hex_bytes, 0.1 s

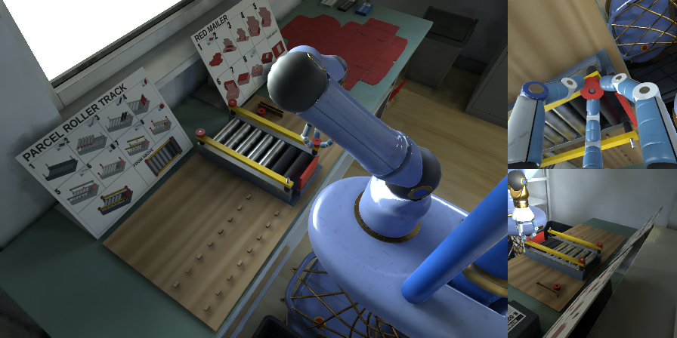R 190 778 707, 0 100 -1, -9 -1 -100, 23, tips 0 -19 146, 16 10 146, -16 11 146. Base. Camera 900, 0 79 61, 100 0 0

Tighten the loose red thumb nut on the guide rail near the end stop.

8068008018018007D4F168007BA82784F83383A7AC845840800800800
